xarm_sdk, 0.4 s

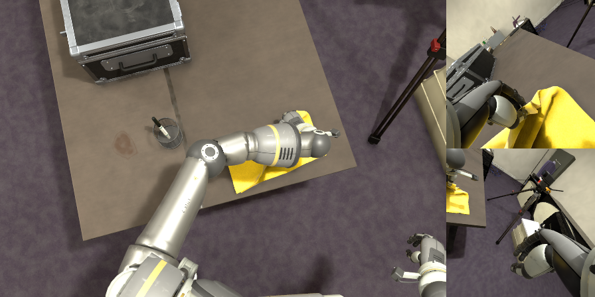R 630 -306 254, 0 0 -100, 100 0 0, 11, tips 12 28 105, 20 51 105, 5 51 105, -8 34 55, -18 33 50. L 820 91 69, 2 3 -100, -56 -82 -4, 1, tips 14 -37 102, 19 -51 105, 5 -49 105, -8 -36 47, -18 -35 43. Camera 451 115 1181, 17 11 -98, 50 -87 -1
right.set_servo_cartesian([629.7, -305.7, 253.5, -179.8, -0.1, 90.2])
right.set_gripper_position(115)
right.move_thumb(12.3, 27.6, 104.7)
right.move_index(20.1, 51.2, 105.4)
right.move_middle(5.0, 50.9, 105.1)
right.move_ring(-8.1, 34.2, 55.0)
right.move_little(-17.9, 32.9, 50.2)
left.set_servo_cartesian([819.7, 91.4, 68.8, -177.8, 0.2, -34.4])
left.set_gripper_position(5)
left.move_thumb(13.7, -37.0, 101.7)
left.move_index(19.1, -50.8, 105.4)
left.move_middle(4.9, -49.4, 104.6)
left.move_ring(-8.5, -36.3, 46.8)
left.move_little(-18.3, -34.8, 42.8)

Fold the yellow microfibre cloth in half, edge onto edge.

right.set_servo_cartesian([629.6, -305.7, 253.8, -179.8, -0.1, 90.2])
right.set_gripper_position(116)
right.move_thumb(12.3, 27.4, 104.8)
right.move_index(20.1, 51.4, 105.4)
right.move_middle(5.0, 51.0, 105.0)
right.move_ring(-8.1, 34.2, 55.1)
right.move_little(-17.7, 32.3, 50.3)
left.set_servo_cartesian([815.3, 32.1, 61.7, -177.8, 0.2, -37.5])
left.set_gripper_position(0)
left.move_thumb(16.3, -56.5, 91.2)
left.move_index(17.8, -36.7, 100.0)
left.move_middle(4.4, -37.2, 98.5)
left.move_ring(-8.6, -36.2, 46.6)
left.move_little(-18.0, -34.8, 42.8)
